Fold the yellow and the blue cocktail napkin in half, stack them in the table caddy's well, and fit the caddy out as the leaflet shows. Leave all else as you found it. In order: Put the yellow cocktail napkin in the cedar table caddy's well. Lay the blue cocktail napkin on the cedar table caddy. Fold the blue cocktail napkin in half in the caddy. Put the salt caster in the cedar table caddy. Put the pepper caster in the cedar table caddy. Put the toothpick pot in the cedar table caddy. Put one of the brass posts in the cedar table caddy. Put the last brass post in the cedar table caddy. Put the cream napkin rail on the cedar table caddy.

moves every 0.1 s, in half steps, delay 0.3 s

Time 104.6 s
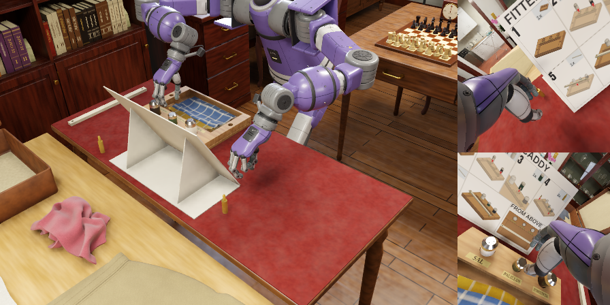C535 R443696609500600500429500430042t515518624i524575625m506575625r490541566e420643692 L501701509500600501578499563032t515476624i524430625m506430625r490460566e584653561

L460506484498492501500
L480502493
hold
hold
hold
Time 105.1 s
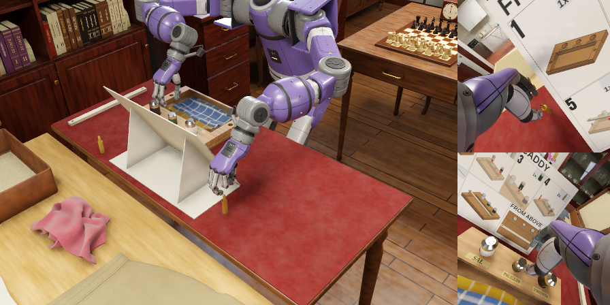C535 R442696609500600500429500430042t515518624i524575625m506575625r490541566e420643692 L489704502500600501571500571032t515477624i524430625m506430625r490460567e569655559

hold
L500508500
L500518500
L500532500
L499542498
L499546498e494510501
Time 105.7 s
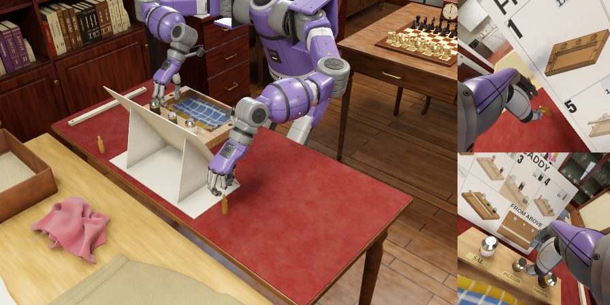C535 R443696609500600500429500430042t515518624i524575625m506575625r490541566e420643692 L488706502500600500571500570032t515477624i524430625m506430625r490460567e569656559

L500542500
L502534499
L502526499
hold
hold
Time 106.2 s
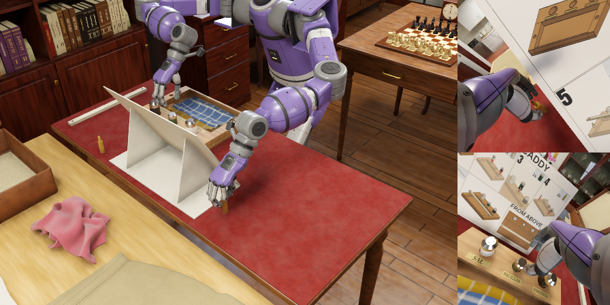C535 R442696609500600500429500430042t515518624i524575625m506575625r490541566e420643692 L488716502500600500571500570032t515477624i524430625m506430625r490460567e568659560

hold
Lt500496500i500504500m500504500
hold
Lt500496500i500504500m500504500
Lt500497500i500504500m500504500
Lt500497500i500504500m500504500
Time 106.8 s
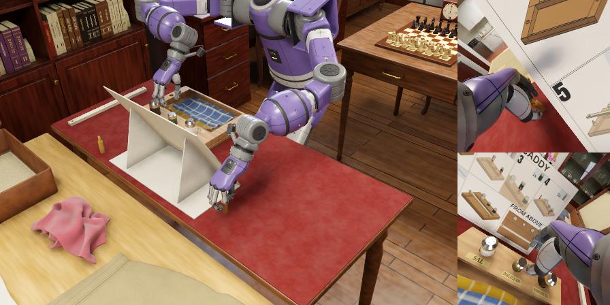C535 R443696609500600500429500430042t515518624i524575625m506575625r490541566e420643692 L488718502500600500571500570027t515474624i524432625m506432625r490460567e567660560

Lt500497500i500504500m500504500
Lt500497500i500504500m500504500
Lt500497500i500504500m500504500
Lt500497500i500504500m500504500
Lt500497500i500504500m500505500
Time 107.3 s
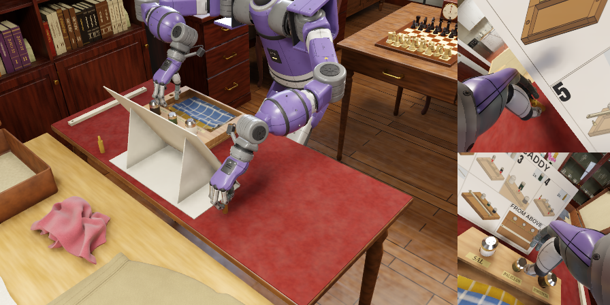C535 R443696609500600500429500430042t515518624i524575625m506575625r490541566e420643692 L488718502500600500571500570016t515470624i524438625m506438625r490460567e567660560

Lt500496500i500504500m500505500
Lt500501500i500505500m499500500
Lt500497499i500501499m500501499r500500499
L500502500t500493498i499502499m500503498r500500498
Lt501491498r500500497
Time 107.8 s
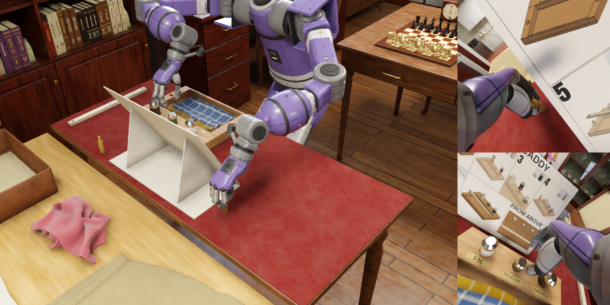C535 R443696609500600500429500430042t515518624i524575625m506575625r490541566e420643692 L488718502500600500571500570010t515468625i524443626m506443626r490460567e567660560

Lr500500497
Li499503499r500500497
Lr500500497
Lt500494498r500500497
hold
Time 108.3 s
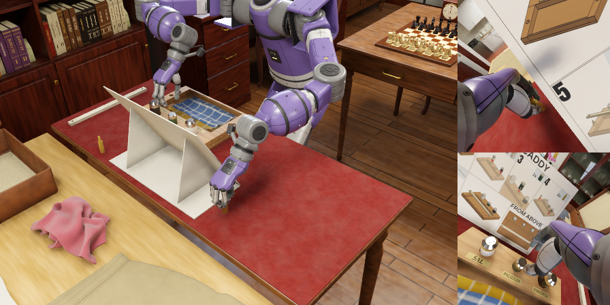C535 R443696609500600500429500430042t515518624i524575625m506575625r490541566e420643692 L488718502500600500571500570009t516467624i524442625m506443625r490460563e567660560

Lr500499497
L500494500
L500482500
L502458503
L507434508500502500500
L521424520500510500500
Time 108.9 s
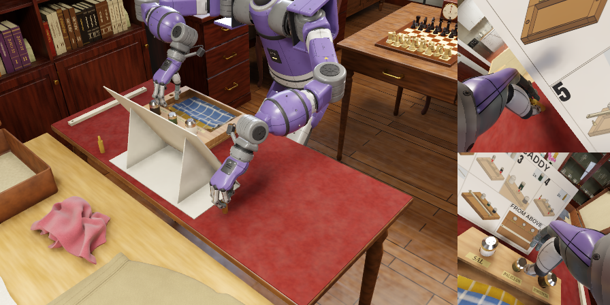C535 R443696609500600500429500430042t515518624i524575625m506575625r490541566e420643692 L488717502500600500571500570009t515467624i523443625m506443625r490459558e568659560

L539430540500518500500t501492498i500504499m500504499r500499499
L559452558500526500500t501491497m499505498
L569476571502530499500i499505498r500499498
L568494581502534499500r500499499e593484525
L559500593502536499500
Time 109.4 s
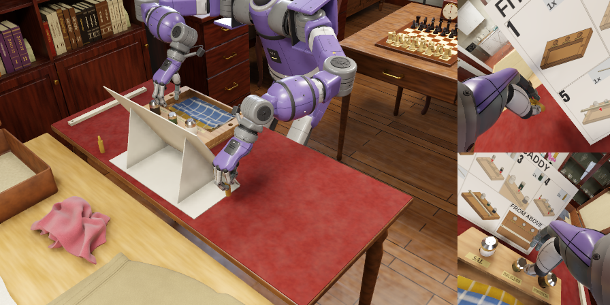C535 R442696609500600500429500430042t515518624i524575625m506575625r490541566e420643692 L494701508500600499577501564009t516467624i524443625m507443625r490458557e581654561

L542502600502538499500
L522502605503538501500
L503502609503538501500
L487500609502536499500
L478500610502536499500
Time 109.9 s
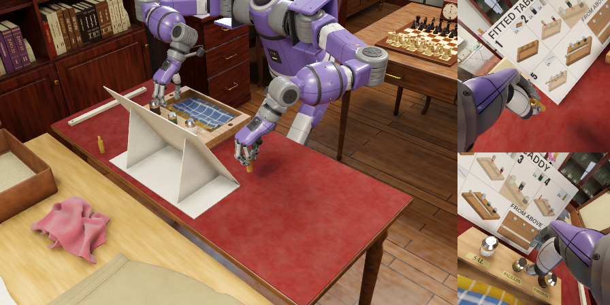C535 R443696609500600500429500430042t515518624i524575625m506575625r490541566e420643692 L508700530500600499593501537008t516466624i523443625m506444625r490457556e601651568

L475500609502534499500
L474500610502534499500
L474500610502534499500
L474502610503534501500e471502487
L474502607503534501500
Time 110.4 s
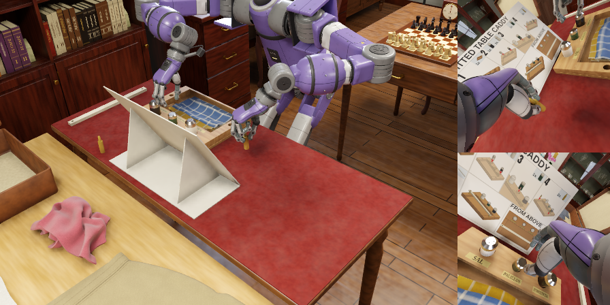C535 R442696609500600500429500430042t515518624i524575625m506575625r490541566e420643692 L504700559500600499600500507008t516466624i523443625m506444625r490457556e602651568

L474498607503534501500
L474500607502534499500
L476506597500530500500
L481516583500526500500
L486524556500518500500t500491498
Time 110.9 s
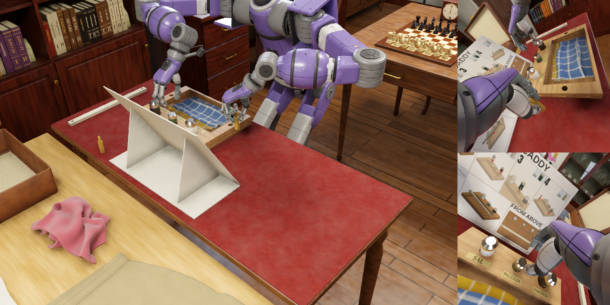C535 R443696609500600500429500430042t515518624i524575625m506575625r490541566e420643692 L498700588500600500597500476008t516466624i523443625m506444625r490457556e591653564

L494528529503510501500
L498522508
L500512500500500500500
hold
L500500500500500500500
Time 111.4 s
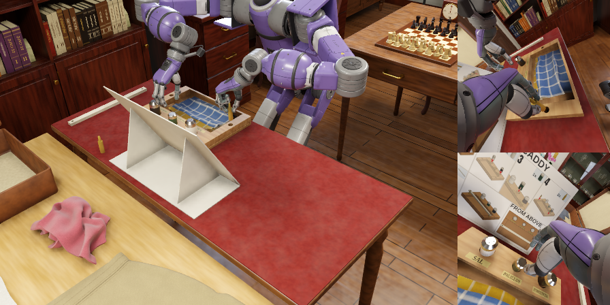C535 R442696609500600500429500430042t515518624i524575625m506575625r490541566e420643692 L494705603500600500591500459008t515466624i523443625m506444625r490457556e583658562

hold
hold
L500504500
L498512501
L498516501e496500500
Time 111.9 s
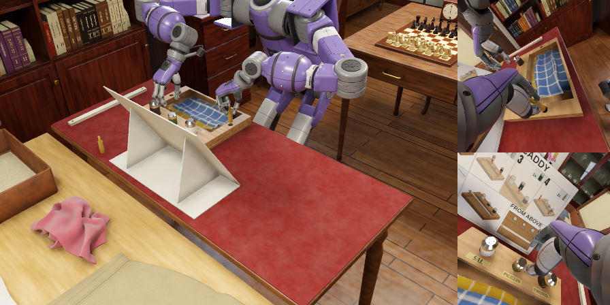C535 R443696609500600500429500430042t515518624i524575625m506575625r490541566e420643692 L494706603500600500591500459008t515466624i523443625m506444625r490457556e583658562

L500518500
L500514500
L500512500
L500506500
hold
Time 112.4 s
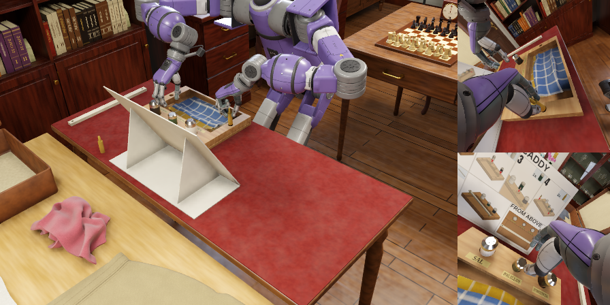C535 R442696609500600500429500430042t515518624i524575625m506575625r490541566e420643692 L494709603500600500591500459008t515466624i523443625m506444625r490457556e583659562

L500500500
hold
L500502500
L500508500
L500516500
L500520500
